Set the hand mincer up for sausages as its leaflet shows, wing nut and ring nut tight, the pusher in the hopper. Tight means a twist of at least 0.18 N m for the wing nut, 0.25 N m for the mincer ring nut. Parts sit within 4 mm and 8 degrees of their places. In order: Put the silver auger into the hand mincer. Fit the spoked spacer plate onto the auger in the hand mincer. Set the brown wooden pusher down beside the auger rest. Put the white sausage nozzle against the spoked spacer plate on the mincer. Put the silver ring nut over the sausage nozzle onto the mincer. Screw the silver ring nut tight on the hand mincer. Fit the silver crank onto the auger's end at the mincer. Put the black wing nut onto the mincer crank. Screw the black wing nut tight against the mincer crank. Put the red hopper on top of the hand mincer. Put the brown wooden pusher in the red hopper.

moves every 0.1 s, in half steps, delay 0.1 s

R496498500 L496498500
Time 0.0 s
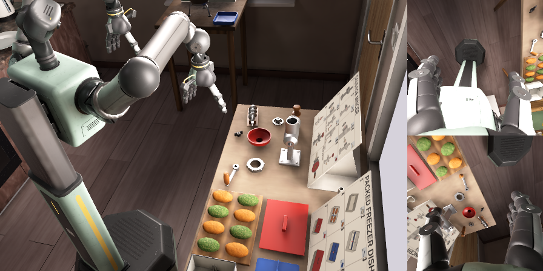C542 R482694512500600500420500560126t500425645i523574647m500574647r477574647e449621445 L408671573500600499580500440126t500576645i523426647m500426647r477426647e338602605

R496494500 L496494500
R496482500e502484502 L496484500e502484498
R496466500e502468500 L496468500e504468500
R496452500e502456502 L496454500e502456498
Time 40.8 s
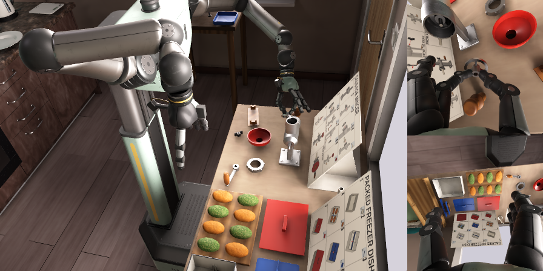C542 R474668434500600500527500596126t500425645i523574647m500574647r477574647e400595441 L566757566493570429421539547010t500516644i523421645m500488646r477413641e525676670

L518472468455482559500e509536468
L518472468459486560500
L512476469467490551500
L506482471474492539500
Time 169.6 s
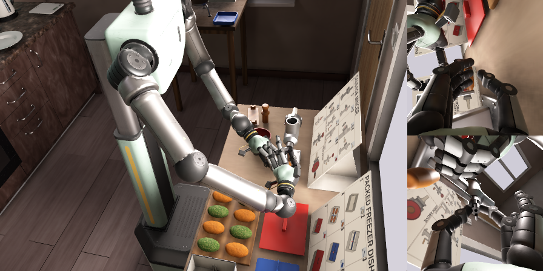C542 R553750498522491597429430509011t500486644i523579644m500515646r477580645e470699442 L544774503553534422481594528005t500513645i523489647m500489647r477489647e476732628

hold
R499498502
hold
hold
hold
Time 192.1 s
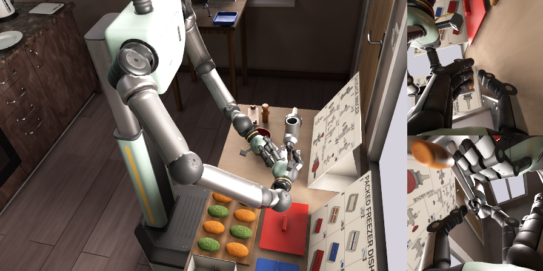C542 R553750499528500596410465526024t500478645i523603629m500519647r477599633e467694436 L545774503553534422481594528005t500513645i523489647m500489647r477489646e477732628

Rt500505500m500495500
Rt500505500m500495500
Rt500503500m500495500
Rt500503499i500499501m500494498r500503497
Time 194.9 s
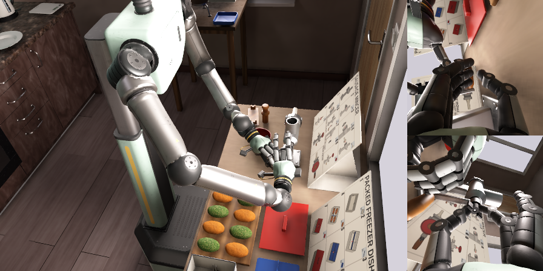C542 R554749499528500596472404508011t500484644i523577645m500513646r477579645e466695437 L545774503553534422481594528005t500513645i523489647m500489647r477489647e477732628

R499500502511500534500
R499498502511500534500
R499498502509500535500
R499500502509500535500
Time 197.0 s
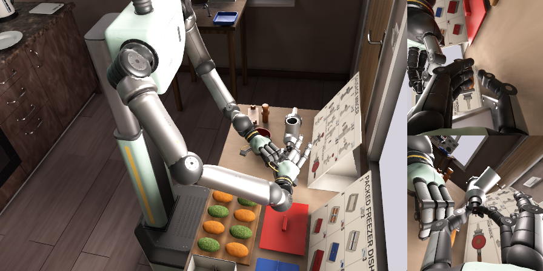C542 R554750499528500596572434479011t500485644i523577645m500514646r477578645e467698439 L545774503553534422481594528005t500513645i523489647m500489647r477489646e477732628

R497498503509500535500 L501500502501500502500
R499498502510500537500
R499500502512500536500
R497500503507500527500
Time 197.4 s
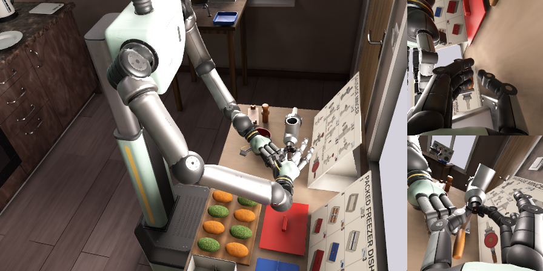C542 R554750499528500596585454475011t500485644i523577645m500514646r477578645e468699440 L545774503552534422481594529005t500513645i523489647m500489647r477489646e477732628

R497500503505500517500
R497500503504500514500
R497500503504500514500 Lr500500501
R497500503504500514500
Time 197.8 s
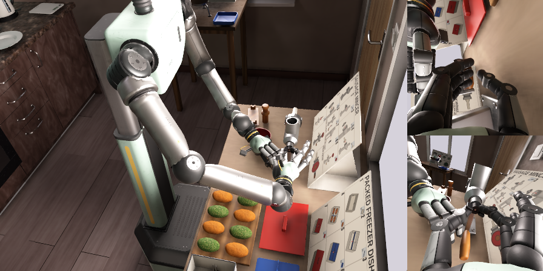C542 R554750499528500596591467474011t500485644i523577645m500514646r477578645e469699441 L545774503552534422481594529005t500513645i523489647m500489647r477489646e477732628

R499498502499500498500 L499498502
hold
hold
hold
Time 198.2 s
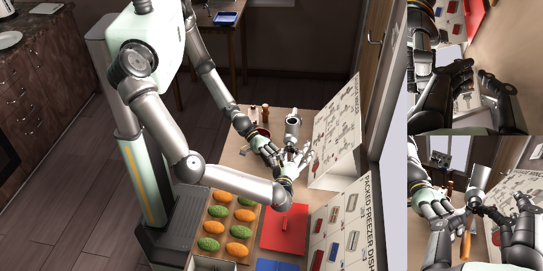C542 R554750499528499596590467474011t500485644i523577645m500514646r477578645e469699441 L545774503552535422481594529005t500513645i523489647m500489647r477489647e477732628

hold
R499498502501500504500
R499498502503500510500
R499498502503500512500
R499498502503500510500
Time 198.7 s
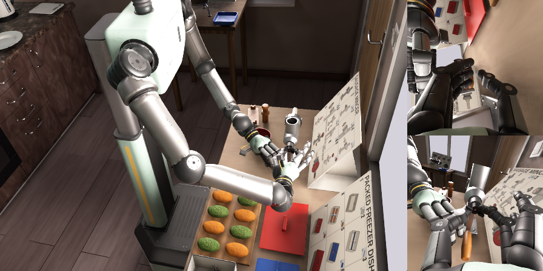C542 R554750499528499596592471473011t500485644i523577645m500514646r477578645e469699442 L545774503552534422481594529005t500513645i523489647m500489647r477489647e477732628

R499498502503500510500
R499498502502500508500
Lr500499500
hold
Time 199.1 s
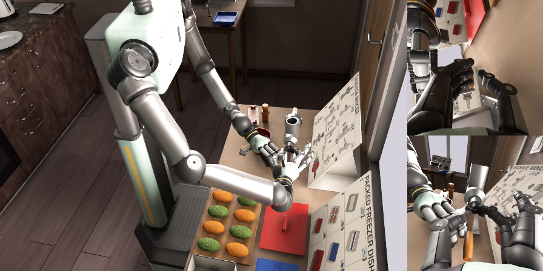C542 R554750499528499596593475473011t500485644i523577645m500514646r477578645e469699442 L545774503552534422481594528005t500513645i523489647m500489647r477490646e477732628

hold
R499498502499500504500t500506498m500488496 L502500501
Rt500501500m500499500
Rt500499500m500501500 Lr500499501
hold
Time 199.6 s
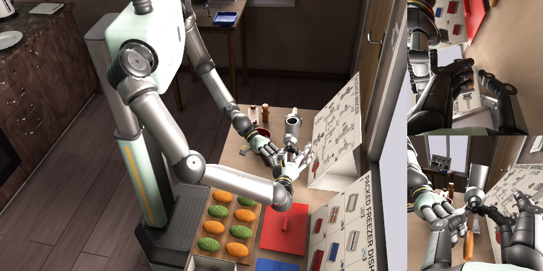C542 R554750499528500596593476473013t500484645i523577645m500515647r477578645e469699442 L545774503552534422481594529005t500513645i523489647m500489647r477489646e477732628

Rt500499500m500501500
Rt500498500m500501500 Lr500499501
Rt500494500i500502499m500506500r500502499
Rt500490500i500512494m500509500r500512494
Rt500490500i500517491m500510500r500514492
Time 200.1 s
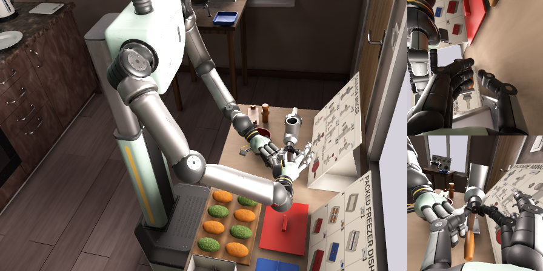C542 R554750499528500596593476473019t500481645i523578644m500518646r477580644e469699442 L545774503552535422481594529005t500513645i523489647m500489647r477489647e477732628

Rt500491500i500514492m500507500r500514492
Rt500498500i500513491m500501500r500513491 Lr500501500
Rt500501500i500509493r500510492 Lr500501499
R496498499t500498500i500507494m500502500 L497498503
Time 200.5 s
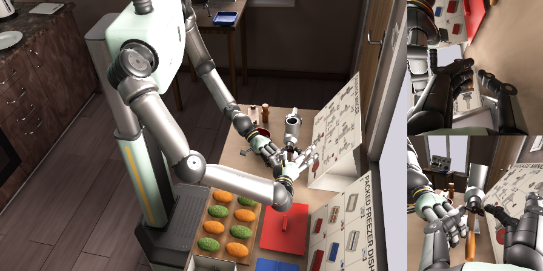C542 R554750499528500596593477473035t500473645i523595635m500525647r477596635e469699442 L545774503552535422481594529005t500513645i523489647m500489647r477488647e477732628

R493498487t500494500m500507500r500503497 L488492509
R488498472t500490500i500503497m500510500r500504496 L478484520
R482498455t500489500m500511500r500503497 L467476532
R472498449495500497500t500488500m500511500 L461468539
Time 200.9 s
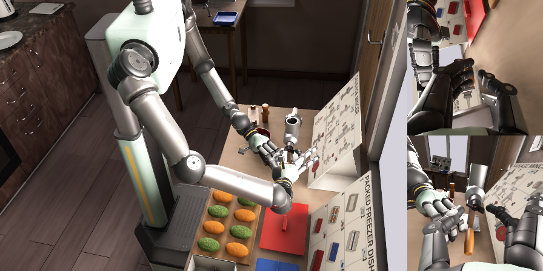C542 R553750496528500596593477473044t500469645i523600632m500530647r477599632e469698441 L543772505552535422480594529005t500513645i523489647m500489647r477489646e476732630

R446506477478498494500t500488500m500512500e451492463 L465464557
R416516512461494492500t500487500m500512500r500503498e405504453 L474460573
R405518531452492490500t500487500m500512500e388500451 L489464584
R409518541447494489500t500487500m500512500r500504496e393484456 L510470593
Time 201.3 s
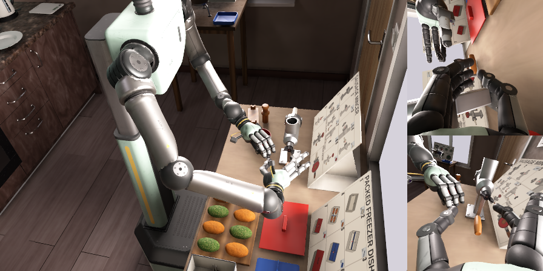C542 R542752490527514595593470479071t500455645i523600632m500544647r477599633e457697433 L536765517552535422480594529005t500513645i523489647m500489647r477489646e471729644

R418516549444494490500t500487500m500512500 L529474600
R429516558442494493500t500487500m500511500 L533474603
R441516565443494494500t500488500m500511500 L532476605
R455514572444496498500t500488500m500510500 L530474604
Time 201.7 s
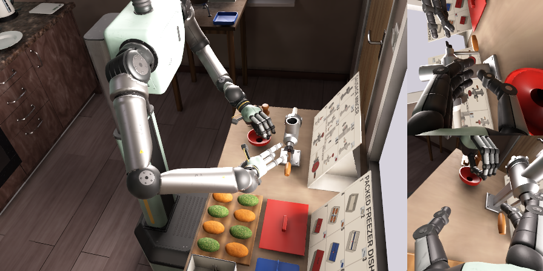C542 R522758502524555580591458501104t500439645i523600632m500560647r477602629e437692424 L541758541552535422481594529005t500513645i523489647m500489647r477489646e473715667

R471512578442496501500t500491500 L530472606
R487510584443494503500t500495500 L530472606e515416573
R507508587444494509500t500499500 L531474603e515414564
R523506593445496512500e688514599 L531474601500498500500e513412557
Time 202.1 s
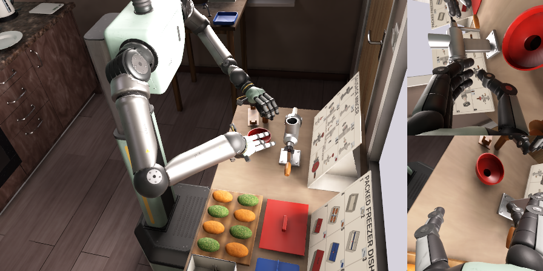C542 R517762519521583552591464521122t500429645i523600631m500569647r477603629e454699433 L548752563552535422481594529005t500513645i523489647m500489647r477489646e476697683

R538502596450496513500e712470622 L528476596
R546502587454494514500e703434641 L524478583
R548500580457494516500e674414657 L518480570
R543498567464498514500e631410649 L515482556
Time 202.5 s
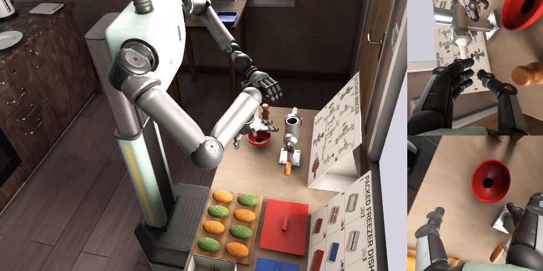C542 R524763537511596524592481533121t500430645i523600631m500569647r477603629e487692453 L553748581552535422480594529005t500513645i523489647m500489647r477489646e477683691

R532498551472498512500e583426625 L509488541
R522498536482498509500e550446596 L503492520
R515496525489500505500e531458570
R507496513494500502500
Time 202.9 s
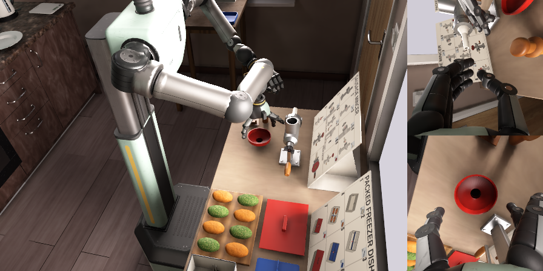C542 R531764549501600502593498538121t500430645i523600631m500569647r477603629e508676481 L556745591552535422480594529005t500513645i523489647m500489647r477489646e479674694

R501498504 L498498499
hold
hold
hold
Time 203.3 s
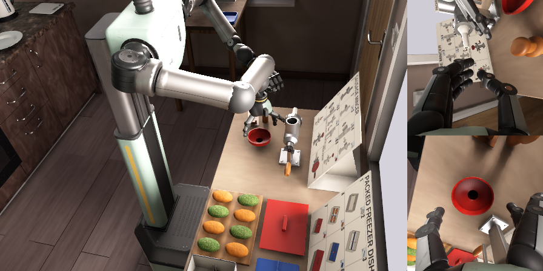C542 R533764551500600500593500538121t500430645i523600631m500569647r477603629e510673486 L556745591552535422480594529005t500513645i523489647m500489647r477489646e479674694

hold
L497498497
R497500497
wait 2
R498498499
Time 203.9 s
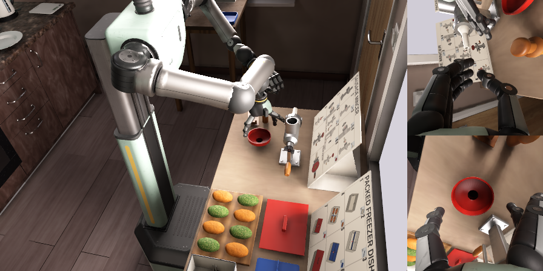C542 R533764551500600500593500538121t500430645i523600631m500569647r477603629e510673485 L556745591552535422480594529005t500513645i523489647m500489647r477489646e479674694

hold
R496504499
R492514502e502498506
R490526503e503494510
R494534500e503494512
